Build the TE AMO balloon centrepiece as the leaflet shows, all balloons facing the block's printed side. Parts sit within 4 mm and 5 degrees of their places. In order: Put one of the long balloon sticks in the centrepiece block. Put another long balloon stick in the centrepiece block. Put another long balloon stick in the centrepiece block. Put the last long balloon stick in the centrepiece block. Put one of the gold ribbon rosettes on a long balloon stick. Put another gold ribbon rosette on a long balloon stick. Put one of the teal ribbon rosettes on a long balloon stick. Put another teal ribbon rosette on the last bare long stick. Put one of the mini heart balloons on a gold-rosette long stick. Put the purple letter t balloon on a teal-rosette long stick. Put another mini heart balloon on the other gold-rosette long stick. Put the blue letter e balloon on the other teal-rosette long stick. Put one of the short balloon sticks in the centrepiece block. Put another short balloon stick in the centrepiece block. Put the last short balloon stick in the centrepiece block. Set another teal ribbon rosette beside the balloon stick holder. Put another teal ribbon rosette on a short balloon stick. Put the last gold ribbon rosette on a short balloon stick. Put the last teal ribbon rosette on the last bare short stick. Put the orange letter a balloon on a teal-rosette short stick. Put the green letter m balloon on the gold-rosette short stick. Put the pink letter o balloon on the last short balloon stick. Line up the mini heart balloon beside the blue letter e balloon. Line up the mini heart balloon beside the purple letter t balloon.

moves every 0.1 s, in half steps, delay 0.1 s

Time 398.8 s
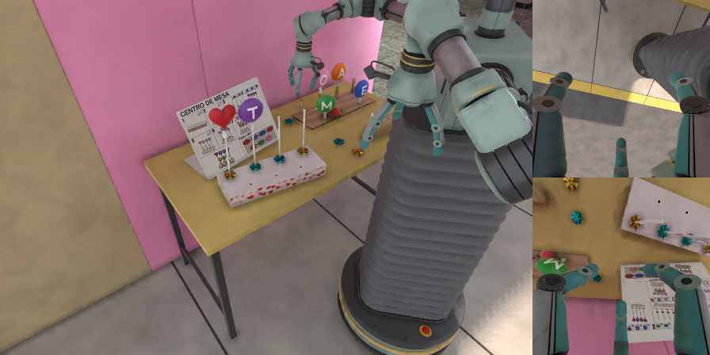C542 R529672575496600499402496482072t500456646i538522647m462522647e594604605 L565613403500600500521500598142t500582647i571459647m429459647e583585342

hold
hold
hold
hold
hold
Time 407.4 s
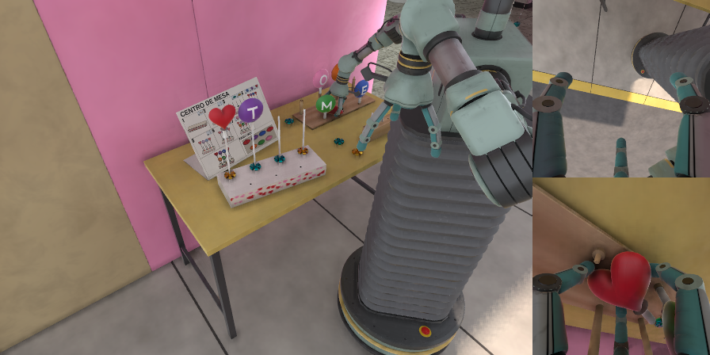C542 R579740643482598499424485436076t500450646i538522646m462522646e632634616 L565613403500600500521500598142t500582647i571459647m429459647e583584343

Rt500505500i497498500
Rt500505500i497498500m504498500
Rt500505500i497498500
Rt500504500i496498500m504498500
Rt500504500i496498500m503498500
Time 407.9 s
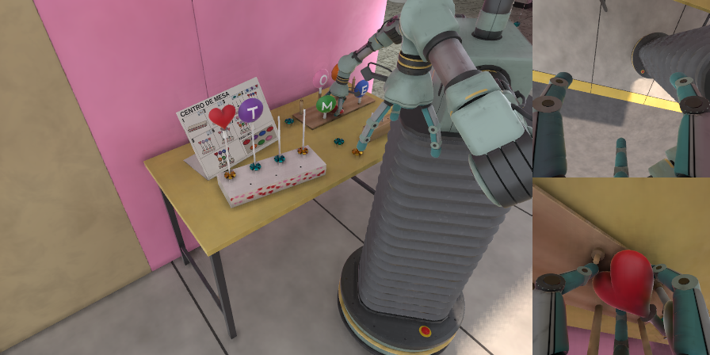C542 R579741643482598499425485436064t500456646i533520646m467519646e632634616 L565613403500600500521500598142t500582647i571459647m429459647e583584343

Rt500504500i496498500m503498500
Rt500504500i497498500m503498500
Rt500504500i497498500m503498500
Rt500504500
Ri499499500
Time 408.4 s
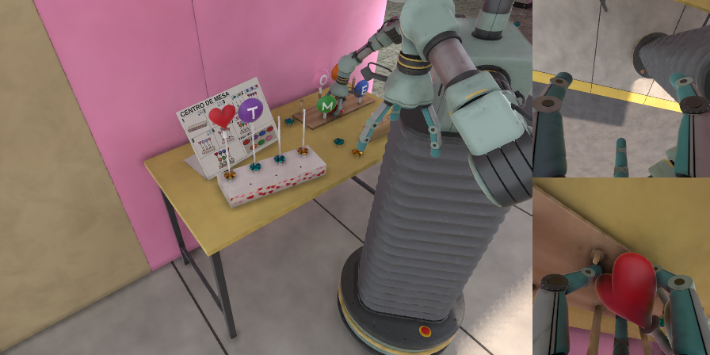C542 R578741643482598499425485436055t500461646i529517646m471517646e632634616 L565613403500600500521500598142t500582647i571459647m429459647e583584343

Rt500503500i501500500m499500500
Ri502501500m498501500
Rt500501500
Ri502501500m498501500
Rt500499500
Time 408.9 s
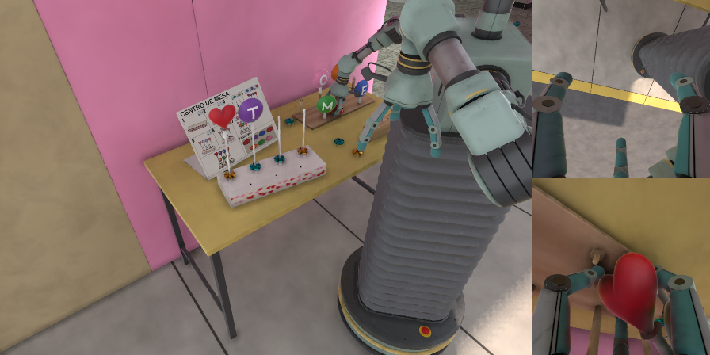C542 R578741643481598498425485436054t500464646i530517646m470517646e632634616 L565613403500600500521500598142t500582647i571459647m429459647e583584343

Rm499501500
Rt500498500i502501500m498501500
Rt500504500i497498500m503498500
hold
hold
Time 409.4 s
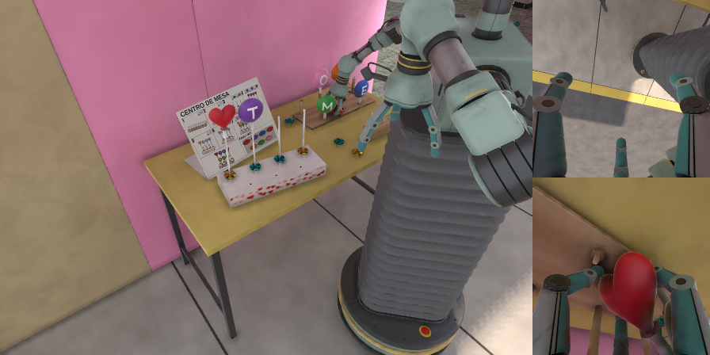C542 R578741643481598498425485436054t500465646i530518646m469517646e632634616 L565613403500600500521500598142t500582647i571459647m429459647e583584343

Rt500505500i496498500m504498500
hold
Rt500505500i496498500m504498500
Rt500505500i497498500m504498500
Ri497498500
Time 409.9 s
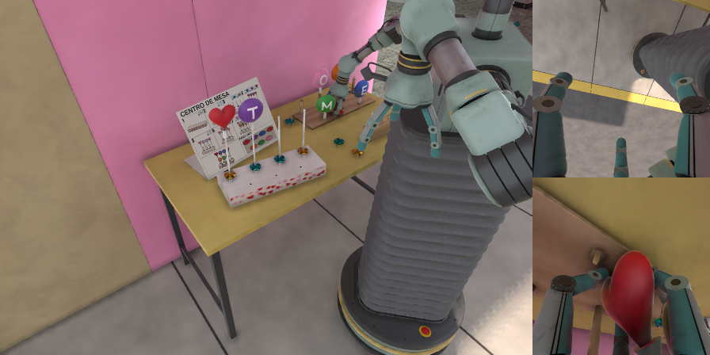C542 R578741643481598498425485436042t500471646i525515646m474515646e632634616 L565613403500600500521500598142t500582647i571459647m429459647e583584343

Rt500499500i496498500m499500500
Rt500499500m499500500
Ri496498500
Ri496498500
Ri496498500
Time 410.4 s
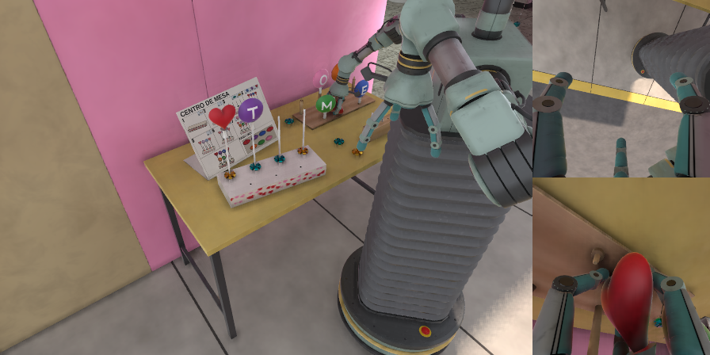C542 R578741643481598498425485436039t500472647i521512646m474515647e632634616 L565613403500600500521500598142t500582647i571459647m429459647e583584343

Ri496498500
Ri496497500
Ri496497500
Ri496497500
Ri496498500
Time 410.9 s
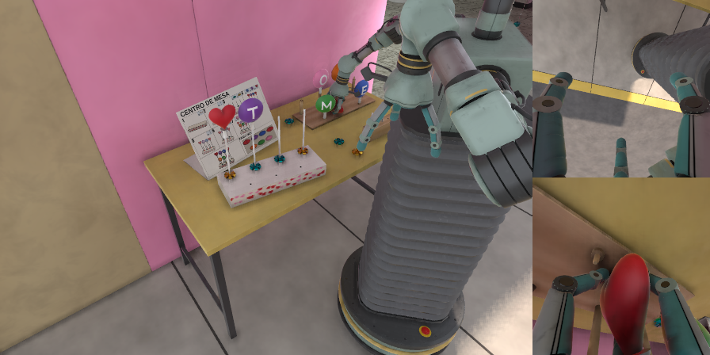C542 R578741643481598498425485436034t500472647i515509646m474515647e632634616 L565613403500600500521500598142t500582647i571459647m429459647e583584343

Ri496498500
Ri496497500
Rt500501500i499499500m501499500
Rt500504499i497498498m504498499
hold
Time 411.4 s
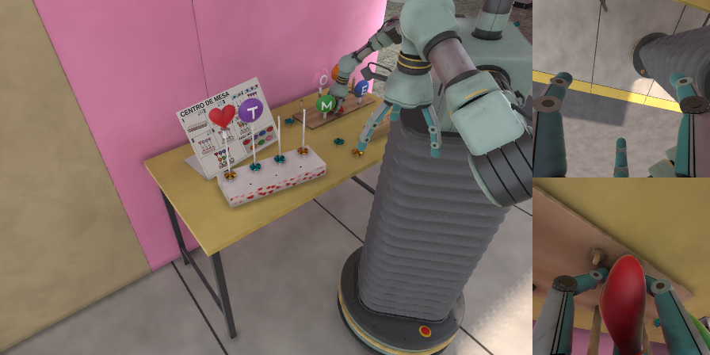C542 R578741643481598498425485436032t500471647i512507647m475515647e632634616 L565613403500600500521500598142t500582647i571459647m429459647e583584343

R502494498t500504499m504498499
R504486500m502498499
R506474500
R508464499i498498499m501497499
R510454499
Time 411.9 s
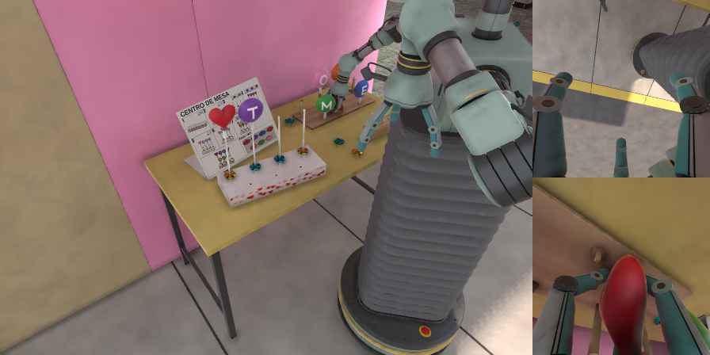C542 R579738643482598498425485436029t500473647i511507646m477514646e634632616 L564613403500600500521500598142t500582647i571459647m429459647e583584343

R516444497
R522436495
R528426492
R533420490
R535416488
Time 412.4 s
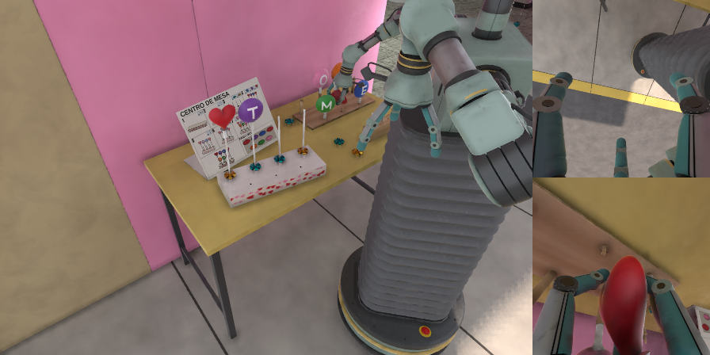C542 R582727643481598499425485436029t500473647i511507646m477514646e640625618 L565613403500600500521500598142t500582647i571459647m429459647e583584343

R535416486
R529420486
R523430488
R517454491i499497499m501498500
hold
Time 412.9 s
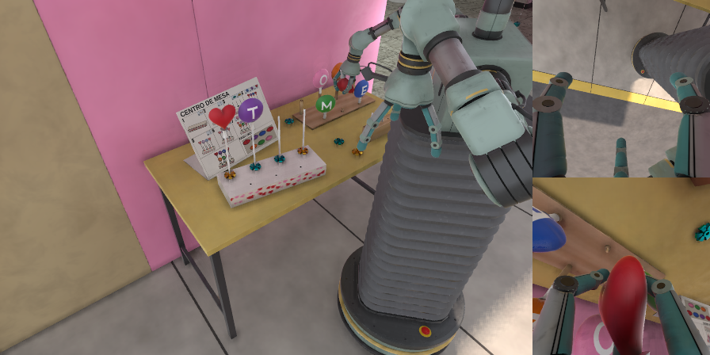C542 R588712640481598499424485436029t500473647i511507646m477514646e653615619 L565613403500600500521500598142t500582647i571459647m429459647e583584343

hold
hold
hold
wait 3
R502496472502500500500
R502496442504500498500
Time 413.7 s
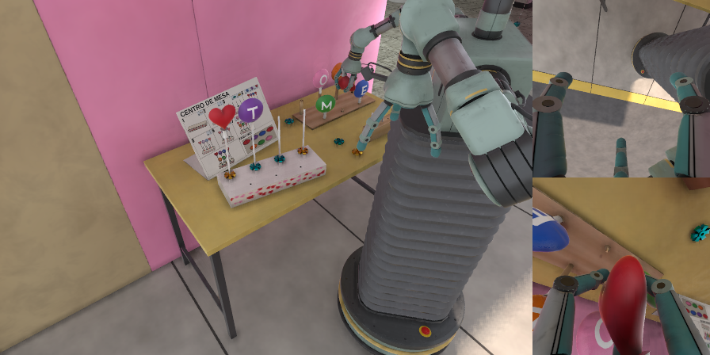C542 R589710640481598498425485436029t500473647i511506646m477514646e655614619 L565613403500600500521500598142t500582647i571459647m429459647e583584343

R504496410508500497500
R503498392510498495500
R492500382512498495500
R478506381512498495500
R457518389514500495500
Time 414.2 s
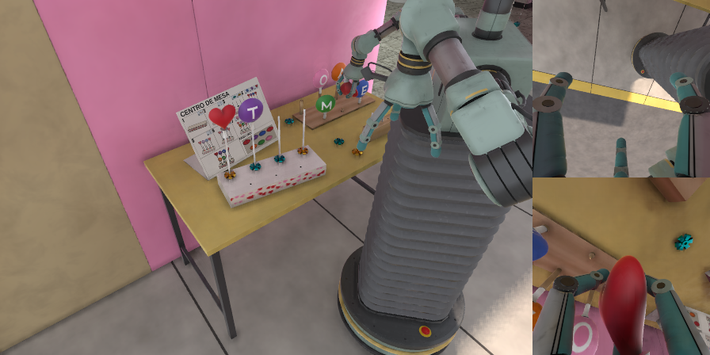C542 R589710621484599504425491435029t500473647i511506646m477514646e656614619 L565613403500600500521500598142t500582647i571459647m429459647e583584343

R435532398516500493500e400546503
R416540411518500493500
R403546424520500493500
R397550431520500493500
R400552434520500493500
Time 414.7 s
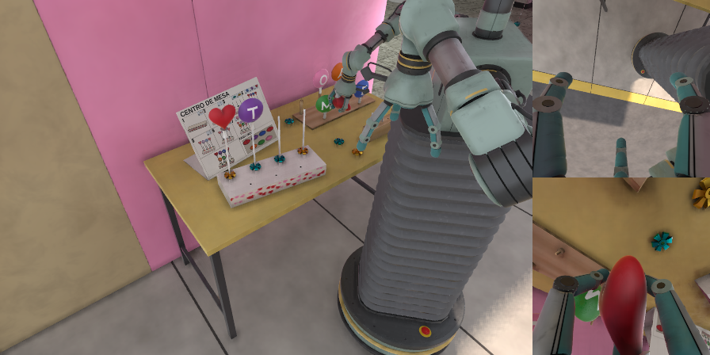C542 R576717604489598514425501434029t500473647i511506646m477514646e638622619 L564613403500600500521500598142t500582647i571459647m429459647e583584343

R408554438516500493500
R418558447514498495500
R433564460
R448568473
R467564484502500500500
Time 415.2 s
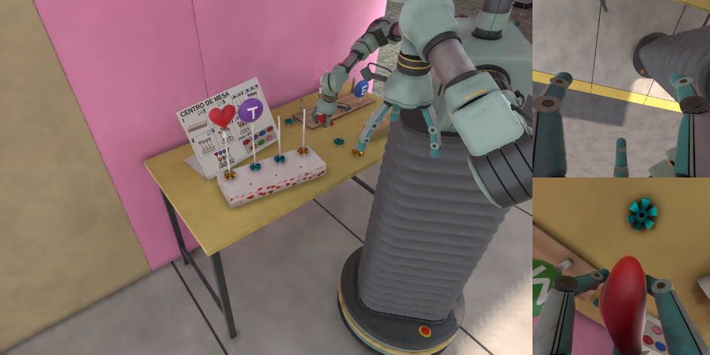C542 R556730593494597525426512434029t500473647i511506646m477514646e610637609 L564613403500600500521500598142t500582647i571459647m429459647e583584342

R481554491
R492546495
R498538496
R500526498
hold
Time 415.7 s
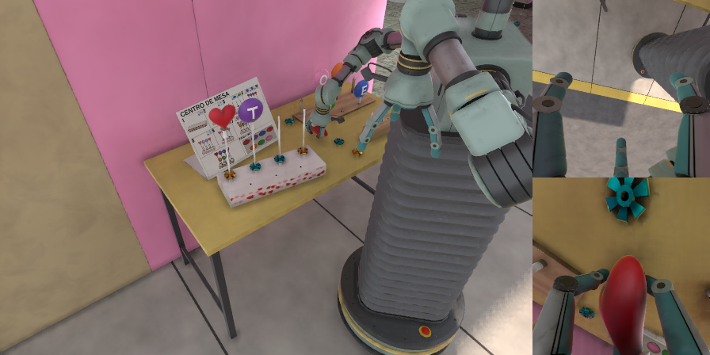C542 R552741591494597525426513434029t500473647i511506646m477514646e606644604 L565613403500600500521500598142t500582647i571459647m429459647e583584342

hold
hold
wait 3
R504498502
hold
hold
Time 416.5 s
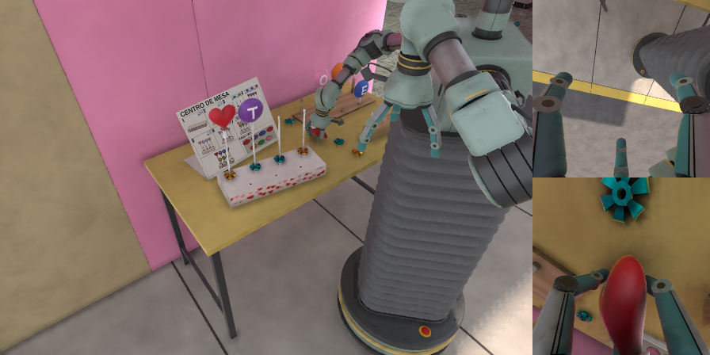C542 R552743591494597525426512434029t500473647i511506646m477514646e606644604 L564613403500600500521500598142t500582647i571459647m429459647e583584342

hold
Ri499499500
Rt500501500m500499500
Rt500499500i501500500m499500500
Rt500498500i502501500m498501500
Rt500496500i503502500m497502500
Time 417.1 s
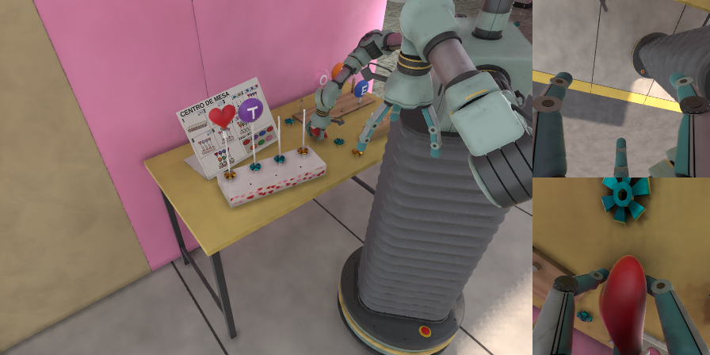C542 R552743591494597525426512434030t500472647i512507646m476514647e606644604 L564613403500600500521500598142t500582647i571459647m429459647e583584342

Ri504502500m496502500
Rt500498500i507504500m498501500
Rt500502500i511506500m501499500
Rt500500499i512507500m499500500
Rt500497499i511506500m498501500
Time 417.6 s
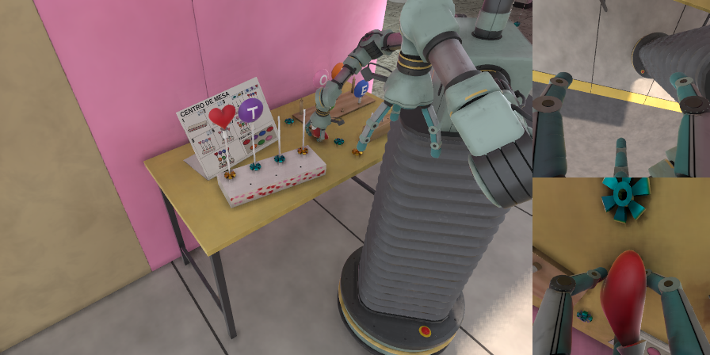C542 R552743591494597525426512434042t500469647i522513646m474515647e606644604 L564613403500600500521500598142t500582647i571459647m429459647e583584342

Rm497502500
Rt500498500
Rt500496500i504502500m496502500
R502496500t500494500i506503500m494503500
R502494500t500496500i504502500m496502500
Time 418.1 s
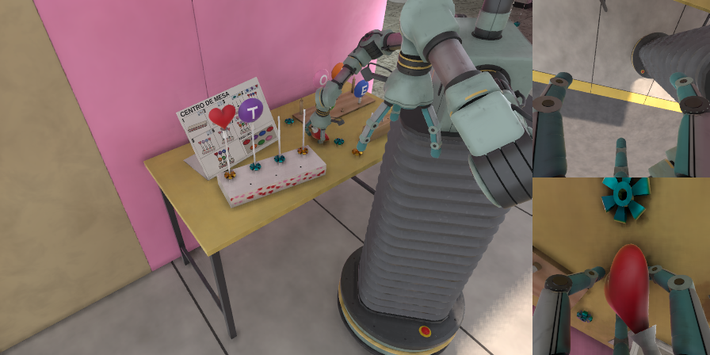C542 R552743591494597525426512434054t500465646i530517646m470518647e606644604 L564613403500600500521500598142t500582647i571459647m429459647e583584342

Rt500490500i509506500m491505500
R502492500t500496500i504502500m496502500
R502492500t500489500i510506500m490506500
R502490500t500497500i503502500m497502500
Rt500489500i509506500m491506500
